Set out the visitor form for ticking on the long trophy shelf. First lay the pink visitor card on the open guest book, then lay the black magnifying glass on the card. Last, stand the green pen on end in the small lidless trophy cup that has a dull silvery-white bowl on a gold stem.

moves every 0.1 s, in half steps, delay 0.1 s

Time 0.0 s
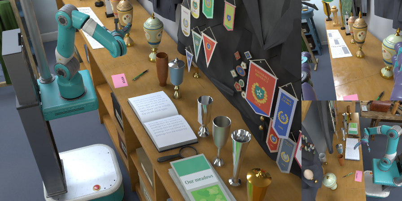C540 R443730673491507599600501509106t500437622i510562623m490562623e395695639

hold
R500502500
R500510500e500510500
R500518500e500520500
R500526500e500530500
R500536500e500536500
R500544500e503540499
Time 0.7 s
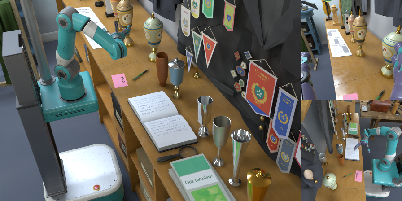C540 R443734673491507599600501509106t500437622i510562623m490562623e395699639

R500550500e505542498
R500548500e505542498
R500542500e500540500
R500540500e500540500
R500538500e500540500
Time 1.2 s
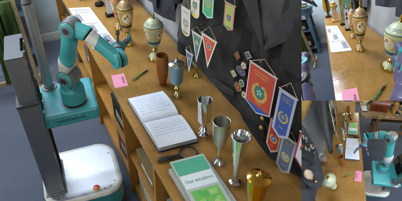C540 R443746673491507599600501509106t500437622i510562623m490562623e396710639

R500540500e500540500
R500538500e500540500
R500540500e500540500
R500540500e500540500
R500538500e500540500
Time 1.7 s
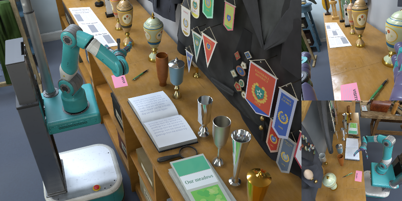C540 R443757673491507599600501509106t500437622i510562623m490562623e396721639

R500536500e500540500
R500540500e500540500
R500540500e500540500
R500540500e500540500
R500538500e500540500
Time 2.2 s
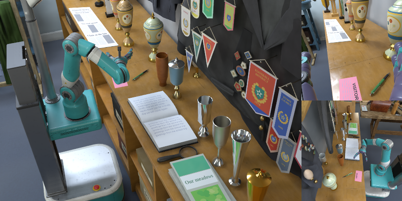C540 R443768673491507599600501509106t500437622i510562623m490562623e396732639

R500540500e500540500
R500540500e500540500
R500540500e500540500
R500540500e500540500
R500540500e500540500
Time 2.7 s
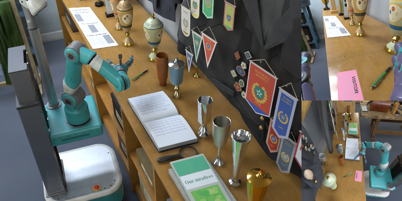C540 R443779673491507599600501509106t500437622i510562623m490562623e396743639

R500540500e500540500
R500538500e500540500
R500538500e500540500
R500532500e497540501
R500524500e495536502
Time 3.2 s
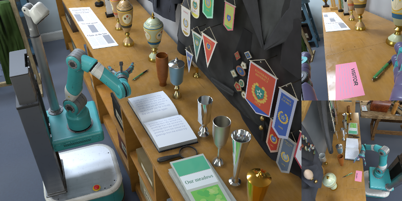C540 R443790673491507599600501509106t500437622i510562623m490562623e396754639

R500514500e497522501
Re500508500
hold
hold
R493504512486498498500
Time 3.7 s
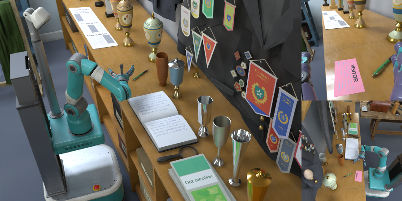C540 R443793673491507599600501509106t500437622i510562623m490562623e395759639

R483508525467494497500
R478508532456494497500
R480508533450498494500
R481508531448502494500
R482508527449508492500
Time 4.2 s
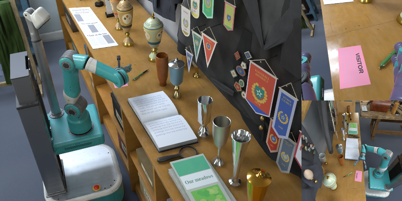C540 R438796681489545588599502512106t500437622i510562623m490562623e382757645

R485506524452512491500
R486504522457516488500
R485504520460518487500
R483504519462518486500
R484506517467518486500
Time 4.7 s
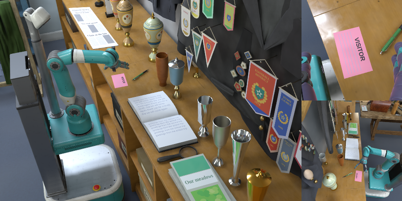C540 R435798686504575566600495500106t500437622i510562623m490562623e368758645

R485506515472516484500
R485508515475514483500
R484510517477512484500
R483510519479510487500
R482510523483510489500
